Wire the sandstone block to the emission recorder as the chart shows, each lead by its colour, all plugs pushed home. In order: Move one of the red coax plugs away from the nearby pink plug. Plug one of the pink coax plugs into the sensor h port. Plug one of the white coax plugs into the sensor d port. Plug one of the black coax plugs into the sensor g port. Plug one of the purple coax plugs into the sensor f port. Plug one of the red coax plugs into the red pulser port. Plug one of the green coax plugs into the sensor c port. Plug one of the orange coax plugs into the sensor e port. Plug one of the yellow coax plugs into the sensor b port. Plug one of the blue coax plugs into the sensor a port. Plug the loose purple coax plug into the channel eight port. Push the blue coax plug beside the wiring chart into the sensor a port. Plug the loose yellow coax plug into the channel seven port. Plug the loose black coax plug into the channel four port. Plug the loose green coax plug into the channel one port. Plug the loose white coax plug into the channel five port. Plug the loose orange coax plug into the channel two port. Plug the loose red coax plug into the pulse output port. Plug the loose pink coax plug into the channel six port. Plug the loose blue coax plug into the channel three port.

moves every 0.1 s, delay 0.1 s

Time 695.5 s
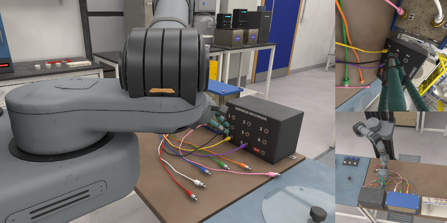C522 R554601452563564543477462590016e506498400

hold
R501499503
R503497505
R507498506500500501500
R509499506
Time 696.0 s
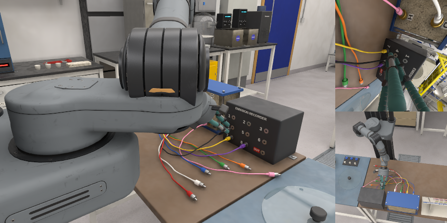C522 R555600454563564543478462590016e507497401

R509500506
R509500507
R511501508
R513501509
R510501508
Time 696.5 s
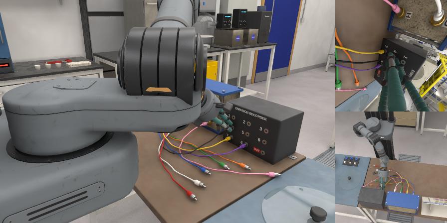C522 R558600456562566542478463590016e510497402

hold
R505500504
R501500501502500498500
R500500500
hold
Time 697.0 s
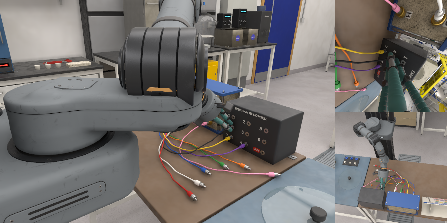C522 R558600456562565543478462590016e509498401

hold
R500500501500500500514
R500500501500500500512
hold
hold
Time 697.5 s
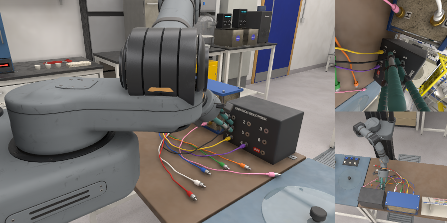C522 R558600456563565543478462590027e509498401

hold
hold
R500500500
R498498499
R496495497
R494492495
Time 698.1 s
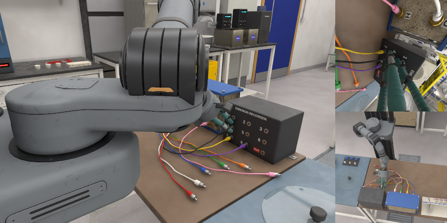C522 R557599455563565543478462590028e508497401

R492490494500503500500
R491490493500508500500
R490490494500515500500
R490492493499523499500
R488493492499527499500
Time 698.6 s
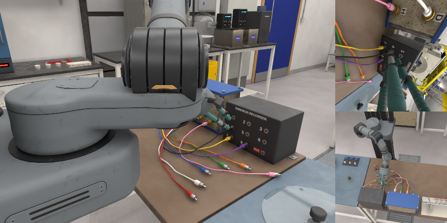C522 R553594452570565530496461592028e501492406

R487495491499528500500
R489496489500528500500
R490498487500529500500
R489499488499529500500
R488499490499528500500
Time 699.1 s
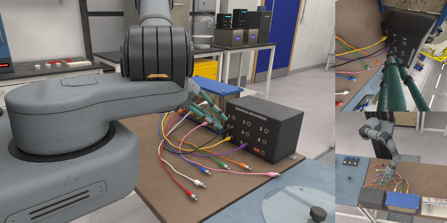C522 R547592446575565490543462582028e493494421

R487500490499527499500
R488501489500527499500
R488502489500528500500
R489503490500527500500
R490505490500527500500
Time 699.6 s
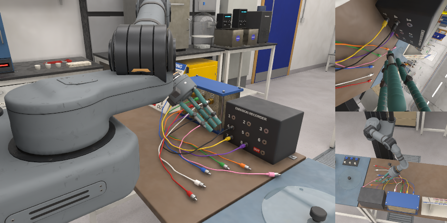C522 R540592440561565454578462550028e493503432

R492507490500526500500
R495509491500522500500
R498509493500514499500
R500508495500507499500
R501505497
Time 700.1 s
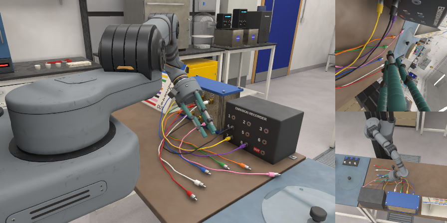C522 R537596436542564436590462521028e498514437

hold
R501501500
R500500500500500500500
R500500500
hold
R501500498
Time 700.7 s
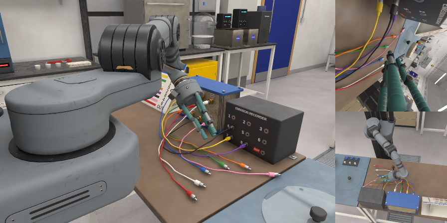C522 R538597436542564436590462521028e498514437

R504500494
R508502487500499500500
R513504479
R517508474500499500500
R517512473e517498483
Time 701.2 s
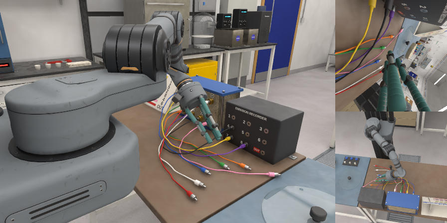C522 R543599427543564436590462522028e503511433

R513518478500499500500e512504488
R508526487501498500500e507515496
R501529496
R499526502
R499521501500500501500
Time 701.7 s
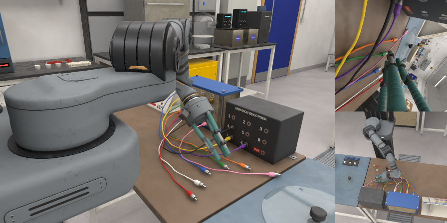C522 R546612421544564437589461524028e506519431

R500513502
R500508501501500500472
R500504500
hold
R501501500
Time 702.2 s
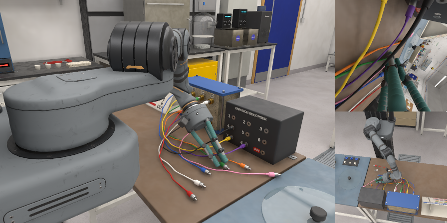C522 R546616422544564437589462523018e506523431

hold
hold
hold
hold
hold
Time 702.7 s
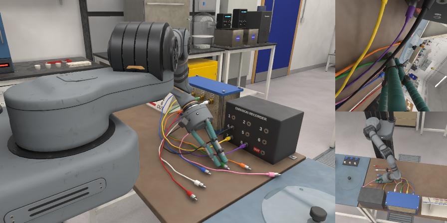C522 R546616422544564438589462523017e506523431

hold
hold
R500497501
R500492502500499500500
R500485504500496500500
R501480505500493500500
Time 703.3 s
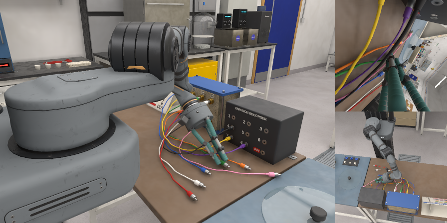C522 R547613423546565439589462526016e506519431

R501477507499485500500
R501475509499478500500
R501475510500474500500
R502477510500474500500
R502478511499474500500
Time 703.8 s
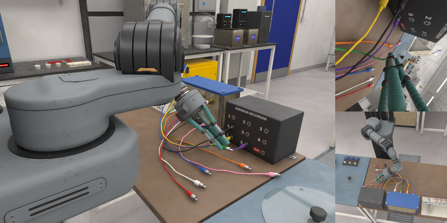C522 R547599428568565465569462562016e498502425

R502477513499474500500
R502477514499474500500
R503477514499474499500
R504479515500473499500
R504481517500473500500
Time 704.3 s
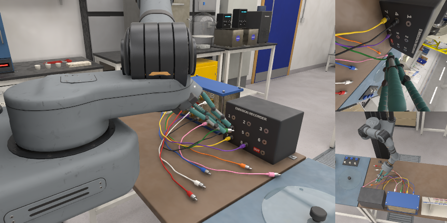C522 R549588435577564498534462586016e494487412

R505483519500473500500
R505486521500473500500
R505493523500473500500
R506499524500475500500
R506506522500480500500
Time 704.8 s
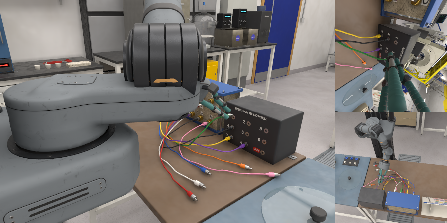C522 R551582446569564534489463592016e501480399

R506512520500486501500
R506514515501493501500
R505514509501498500500
R503511504
R501507502
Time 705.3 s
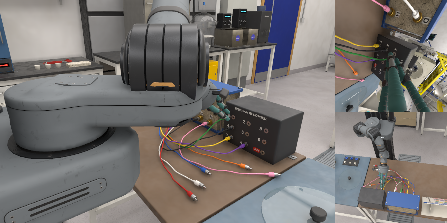C522 R554589453563564543478462590016e505486399

R501503500
hold
hold
hold
hold
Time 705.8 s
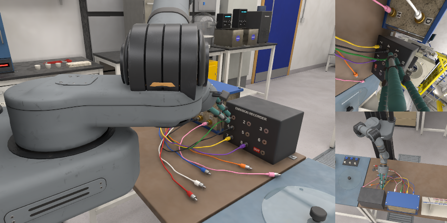C522 R554590453563564543478462590016e506487399

R503500502500499500500
R506500504
R507500505
R507500505501499500500
R507500505
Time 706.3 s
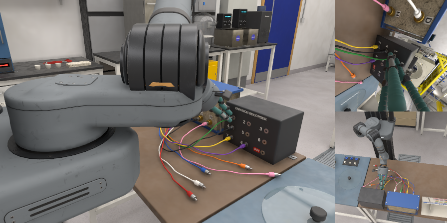C522 R556590455563565544477462589016e508488399

R509500506
R511501508500500500500
R513501509
R510501508
R509501507
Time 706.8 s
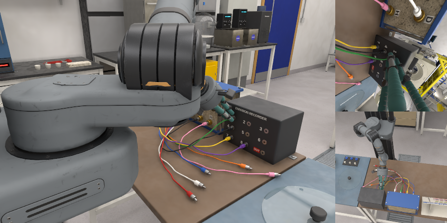C522 R558590456561566543477463590016e510488400

R505501504
R501500501
R500500501
R500500501
hold
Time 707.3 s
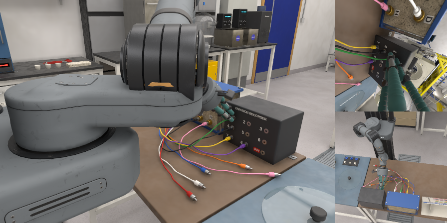C522 R558590456562565544477462589016e509488400

hold
R500500501501500500515
R500500501501500500512
hold
hold
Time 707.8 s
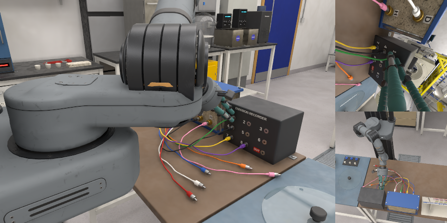C522 R558590456562564544477461589028e509488399

R500500500
R496496497
R491492493499501500500
R484486485500504500500
R477483479500508500500
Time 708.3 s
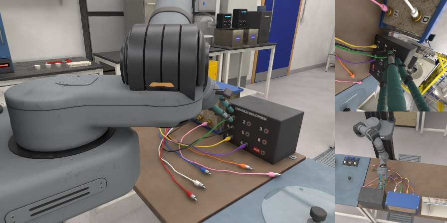C522 R553585451564564542480461590029e506484398

R473485473500516500500
R471491470499523500500
R471498468499526499500
R472503466499527499500
R472508465499528500500e471509520
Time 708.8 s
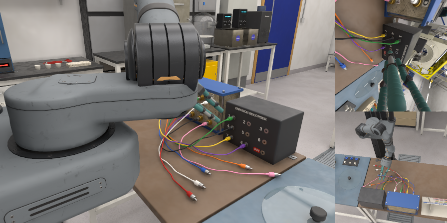C522 R539582437575564517513461591029e488480404

R473512466499528500500e475514521
R473517467499528500500e479518522
R473521469499528501500
R473523470499528501500
R474524471500528500500
